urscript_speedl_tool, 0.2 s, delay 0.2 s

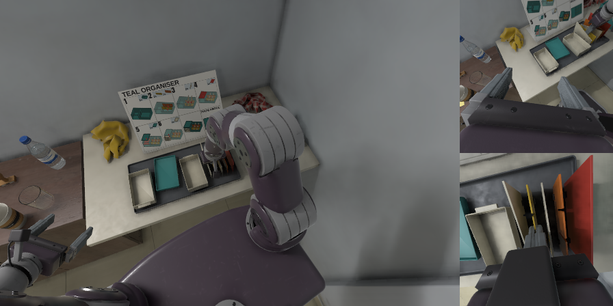R -77 868 483, -10 95 28, 94 0 34, 2. L -433 616 136, 4 63 78, 93 27 -26, 94. Base. Head -30 59. Camera 920, 0 86 51, 100 0 0

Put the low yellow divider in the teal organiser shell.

speedl(in_tool([0.041, 0.000, -0.137, 0.00, 0.00, 0.00]), a=5) # right
rq_move(255) # right
speedl(in_tool([0.000, 0.001, -0.002, 0.00, 0.00, 0.00]), a=5) # left
rq_move(0) # left
set_base([0.000, 0.000, 0.00])
set_head([0.00, 0.00])
